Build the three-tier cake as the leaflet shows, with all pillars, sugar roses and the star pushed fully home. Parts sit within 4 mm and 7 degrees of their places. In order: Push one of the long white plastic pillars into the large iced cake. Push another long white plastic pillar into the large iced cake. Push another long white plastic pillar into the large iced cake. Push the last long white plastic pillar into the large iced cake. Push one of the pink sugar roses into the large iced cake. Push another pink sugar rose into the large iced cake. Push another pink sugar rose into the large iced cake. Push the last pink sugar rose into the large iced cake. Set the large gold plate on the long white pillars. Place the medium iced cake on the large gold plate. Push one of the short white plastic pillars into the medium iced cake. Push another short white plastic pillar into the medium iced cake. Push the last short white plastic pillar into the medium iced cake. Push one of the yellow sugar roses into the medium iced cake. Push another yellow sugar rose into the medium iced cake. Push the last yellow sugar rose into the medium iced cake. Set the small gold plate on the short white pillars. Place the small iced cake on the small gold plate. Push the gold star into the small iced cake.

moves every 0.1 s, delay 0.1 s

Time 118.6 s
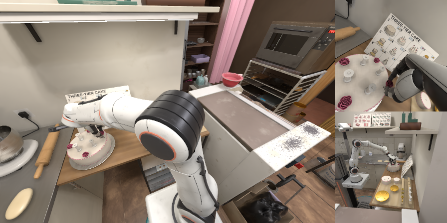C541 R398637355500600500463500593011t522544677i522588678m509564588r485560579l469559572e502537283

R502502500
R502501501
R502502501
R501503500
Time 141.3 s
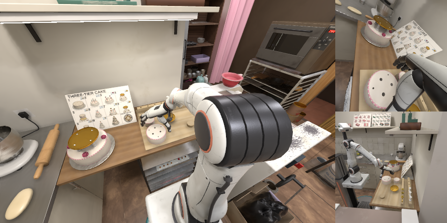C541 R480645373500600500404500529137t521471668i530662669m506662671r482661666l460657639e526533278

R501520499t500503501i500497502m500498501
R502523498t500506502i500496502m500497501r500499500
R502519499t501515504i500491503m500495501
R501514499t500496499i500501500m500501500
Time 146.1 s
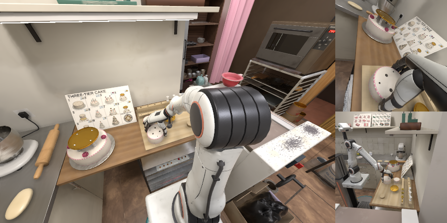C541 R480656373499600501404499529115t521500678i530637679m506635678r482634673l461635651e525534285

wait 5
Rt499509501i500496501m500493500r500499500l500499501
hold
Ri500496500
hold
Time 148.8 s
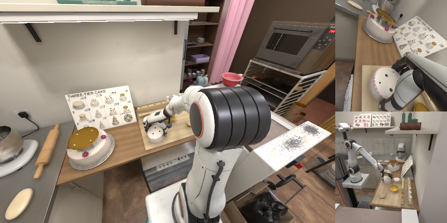C541 R480656373500600500404500529108t521503677i530633679m506631678r483627672l461629654e525534285

Rt500509500m500492500
Rt500508500i500497500
Ri500498500m500493500
Rt500507501
hold
Rm500494500
Rt500509501i500497501m500493500
Rt500513501i500495501m500492500
hold
Rt500513500
hold
Ri500495500
Rm500491499
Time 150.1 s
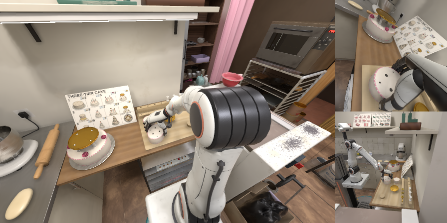C541 R480656373500600500404500529107t521504677i530633678m506631679r483627672l461629654e525534285

hold
Rt500510501m500492500l501500500
Rt500508501i500497501
Ri500498500m501493500
Rt499507500l499500500
Rm500494500
Rt499506500
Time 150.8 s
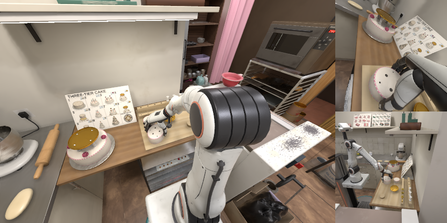C541 R480656373500600500404500529107t521504677i530633678m506630679r483627672l461627655e525534285

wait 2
Rt500511501i500495501m501492500
Rt500513501
Rt500514501i500494501m500491500r500498500l500502500
hold
Rt500513500m500490499
hold
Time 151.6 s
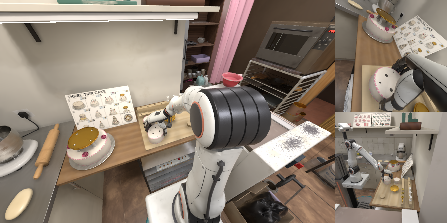C541 R480656373500600500404500529106t521505677i530632679m506630679r483626672l461628654e525534284

Rt500512500m501491499
Rt500510500i500496500
Rt500509501m500493500
Rt500508501i500497500
hold
Rt500507500i500498500
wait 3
Rt500509501i499497501
Rt500513501i499494501m501492500
hold
Rt500513500m501491499
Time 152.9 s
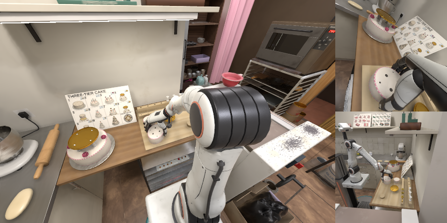C541 R480656373500600500404500529104t521505677i529631678m506629679r483626672l461628654e525534285

Rt500513500m500491499
hold
Rt500512500
Rt500510500i500496500
Rt500509500m500493500
Rt500508501i500497500
Rt500507501
hold
Ri500498500
Rt500507500
hold
Rt500506500m501494499
hold
hold
Rm500494500
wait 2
R500497499
R500496499
R500494499
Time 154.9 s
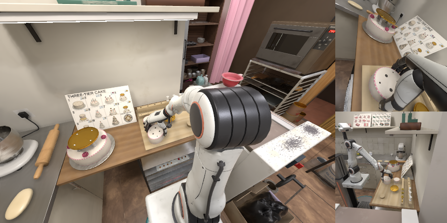C541 R480656373500600500404500529106t521504677i529632678m506629679r483626672l461628654e525533284

R501493499
R501494499
hold
R500495500
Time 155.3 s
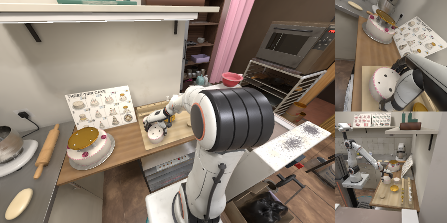C541 R480655373500600500404500529106t521504677i529632678m506629679r483626672l461628654e525533283

hold
hold
hold
R501495499
R501493499
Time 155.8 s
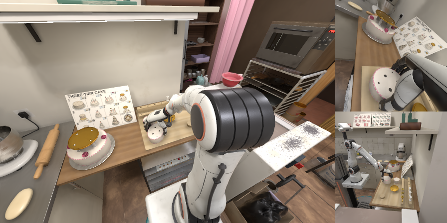C541 R480654373500600500404500529106t521504677i529632678m506629679r483626672l461628654e525533283

R501493500
R501495499
hold
hold
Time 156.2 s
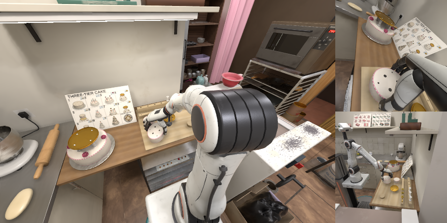C541 R480653373500600500404500529106t521504677i529632678m506629679r483626672l461628654e525533282

hold
hold
hold
R500495500
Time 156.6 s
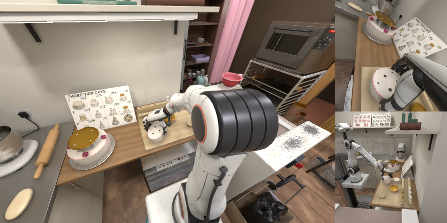C541 R480653373500600500404500529106t521504677i529632678m506629679r483626672l461628654e525533282

R501492499
R501490499
R501490500
R500492500
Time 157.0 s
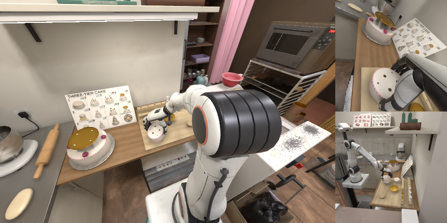C541 R480650373500600501404500529106t521504677i529632678m506629679r483626672l461628654e525533280

R500494499
hold
hold
hold
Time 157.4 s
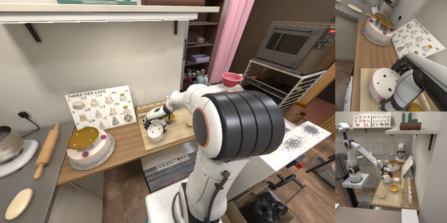C541 R480649373500600500404500529106t521504677i529632678m506629679r483626672l461628654e525533280

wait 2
R501498500
R501500500
R501502500
R501504499
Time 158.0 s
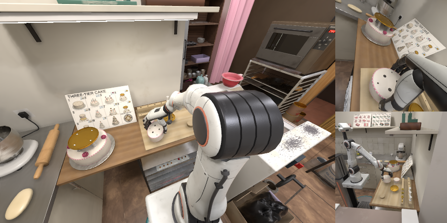C541 R480650373500600500404500529106t521504677i529632678m506629679r483626672l461628654e525533281

R501504499
R500503500t499507501
R500502500
R500502499t499509500m500493499r500499500l500499501
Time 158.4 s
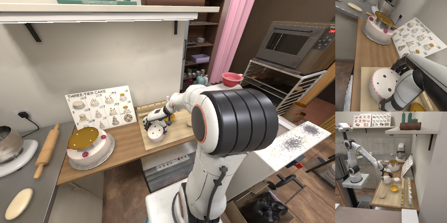C541 R480652373500600500404500529106t521503677i529631678m506629679r483626672l461628654e525533282

R500502498
R500502499
R501502499
R501502499
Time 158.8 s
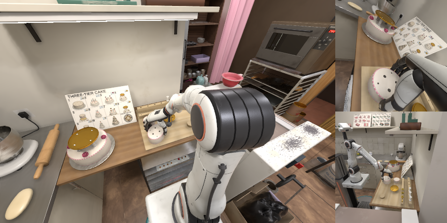C541 R480654373500600500404500529106t520504677i529631678m505629678r483625672l461627655e525533283

R500502499
R500504499
R500505499
R500505499
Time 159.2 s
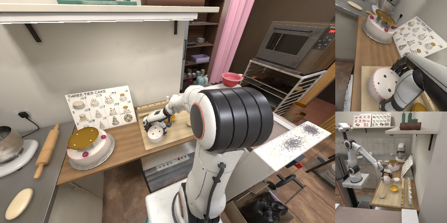C541 R480655373500600500404500529106t520503676i529631678m505628678r483625672l461627655e525533284

R500505499
hold
hold
hold
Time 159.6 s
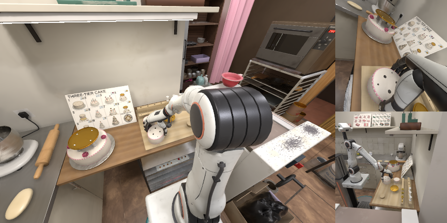C541 R480655373500600501404499529109t520500676i529631678m505629678r483625672l461627655e525533284

Rt500506501i500499500m500497500
R501502498t500501500i500501500m500499500
R501502497t500499500m500501500r500501500l500501500
R500502496i500501500m500501500r500502500l500502499
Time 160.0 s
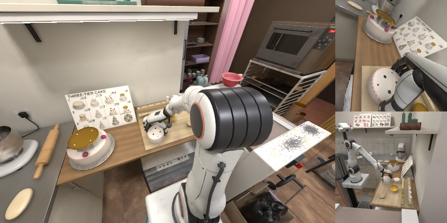C541 R480656373499600501404499529114t520497676i529633678m505631678r483625672l461628655e525533284

R500503496t500499500i500502500m500501500r500503500l500502499
R500503495t501500500i500502500m500501500r500503500l500504499
Rt502495500i500507500m501508500r500511499l500509497
Rt503493500i500512499m501514500r500520499l499516493
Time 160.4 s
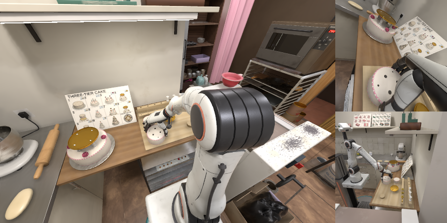C541 R480656372500600501404500529123t519493675i529639678m505636677r482631672l461631654e525533283

Rt503491500i500508500m501516500r500522499l500512495
Rt501493499i500502500m500509500r500511500l499510495
Rt500498500i500501500m500501500r500502501l499508496
Rt499502501i500501500m500497501r500499501l499504498
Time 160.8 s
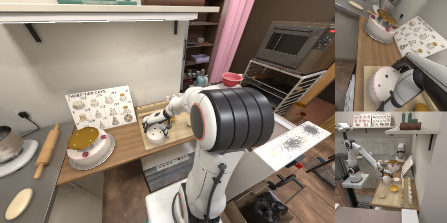C541 R480657371500600500404500529137t522483675i530647677m506650678r482651672l460645647e525533283

R501500498t499507502i500499500m500496500r500494501l500498501
R501501497t500507502i500496501m500497500r500493500
Rt501507502i500495502m500498500
Rt501506502i501498501
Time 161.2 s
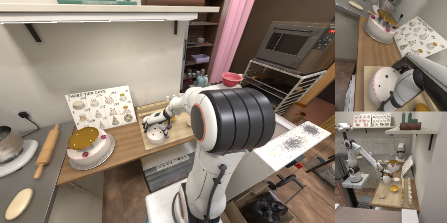C541 R480657371499600501404499529137t521485675i529647678m506646678r483644673l460643648e525533283

R501501499t501505501
Rt501503501i500499500m500501500
hold
Rt501508502i499497501m500499500
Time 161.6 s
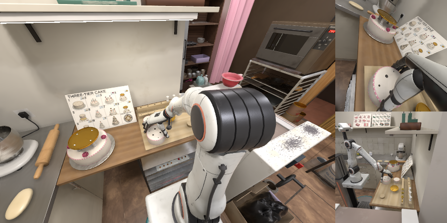C541 R480657371500600500404500529137t521484675i530648677m506647678r483643673l460643648e525533283

R500500499m500499500
Rt500507502
R500499500
Rt500508502i500494502m500496500r500496500l500497502
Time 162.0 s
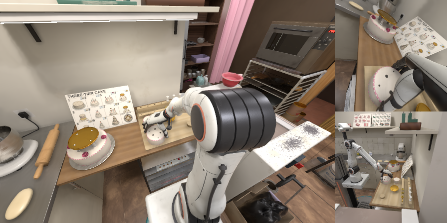C541 R480657371500600500404499529137t522487676i529647677m506646678r483643673l460643648e525533283

Rt500510502
Rt499510502i500493502
Rt499510502i500492502
Rt499510502m500499500
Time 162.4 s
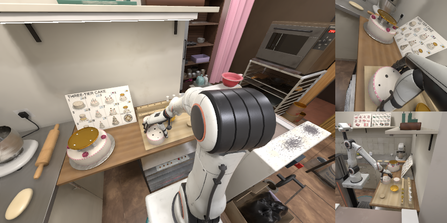C541 R480657371500600500404499529132t522490677i529644678m506642678r483640672l460639650e525533283

Rt500512502i500492501m500497500r500499500l500499500
Rt500513502r500498500
Rt500514502i500492501m500496500l500499501
Rt500514502i500491502m500495501r500498500
Rt500514502i500490502m500494501r500498500l500498501
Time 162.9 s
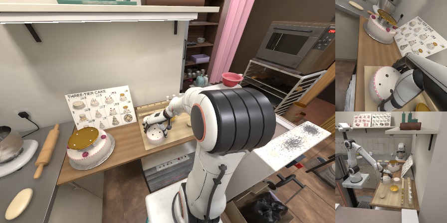C541 R480657371500600501404499529122t522496678i530639679m506639678r483637672l460637651e525533283

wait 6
Ri500492501m500495500r500499500
hold
hold
hold
Rt500510500i500493501m500496500r499499500l500499501
hold
Ri500492501m500495500r500499500
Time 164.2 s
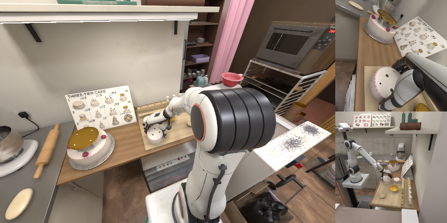C541 R480657371500600500404500529114t522502678i530636679m506636678r482635672l460636651e525533283

Rt500510501i500491501m500494500r500497500l500498501
Ri500491501m500494500
Rt500510501m500494500
hold
Rt500510500
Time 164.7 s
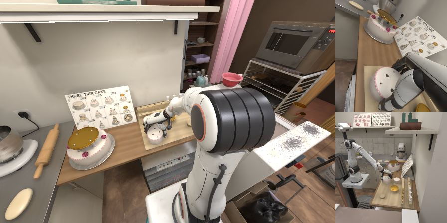C541 R480657371500600500404500529110t521503678i530634679m506634678r482632672l460634652e525533283

Rr500499500l500499500
hold
Rt500511500i499491500m500494500r500498500l500499500
hold
Rt500511500i500490500m500493500r500498500l500499501
Rt500513500i500490501m500493500r500497500l500498501
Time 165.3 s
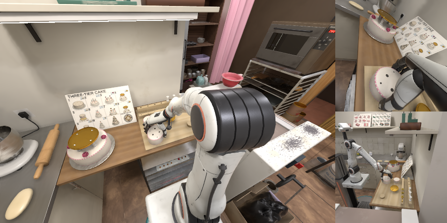C541 R480657371500600500404500529108t521504677i529633678m506633678r482630672l460632653e525533283

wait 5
Rt501510500
Rt501508500i500493500m500495500
Rt501507500m500496500
Rt501507501i499494500
Ri499495501m500497500
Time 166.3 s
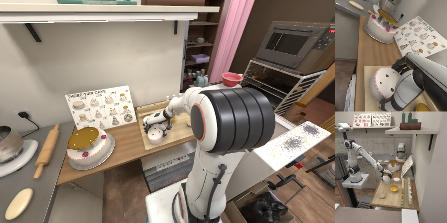C541 R480657371500600500404500529105t522505677i529631678m506631678r482628672l460630654e525533283

Rt501507501
hold
Rt500506500i500495500
hold
R501497499
R502494499
R502492500t500509500i500494500m500496500r500498500l500498501
R501491500
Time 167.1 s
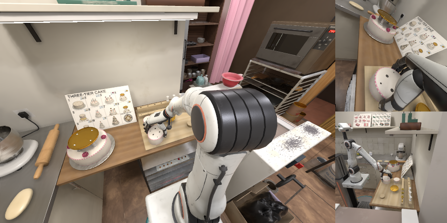C541 R480656371500600500404500529106t521504677i530630678m506630678r482627672l460630654e525533282

R500493500
R501493500
R501494500
hold
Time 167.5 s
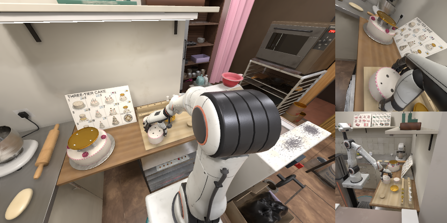C541 R480654371500600501404500529105t522504676i530630678m506630679r482626672l460628655e525533281

hold
R497496498
R494493498
R492491497
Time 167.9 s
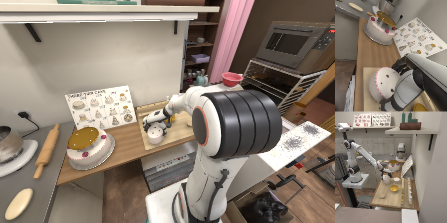C541 R479653370500600500404500529105t522504676i530630678m506630679r482626672l460628655e525533280

R490489497
R486487496
R483486496
R481484495
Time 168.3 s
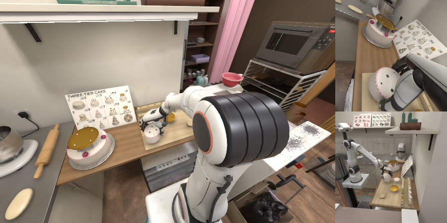C541 R473649369500600500404500529105t522504676i530630678m506630679r482626672l460628655e525533277

R479482494
R476480493
R474479492
R470476492500499501500
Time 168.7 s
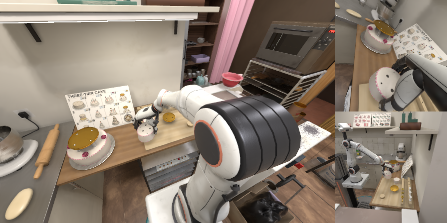C541 R462641366501600500404501529105t521504676i530630678m506630679r482626672l460628655e526532274

R466474492
R463474491
R462474490
R461473490
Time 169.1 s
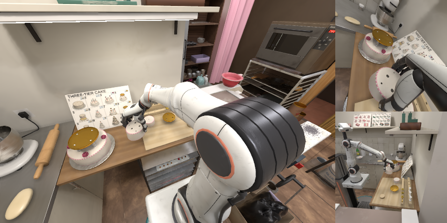C541 R446631363501600500404501528105t521504676i530630678m506630679r482626672l460628655e526532273

R459473490
R458472491500499501500
R458471490
R458472488
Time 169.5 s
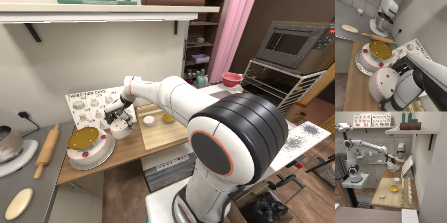C541 R427620358501600500404501527105t521504676i530630678m506630679r482626672l460628655e523533275

R458475487
R457475489
R457477490
R458480490
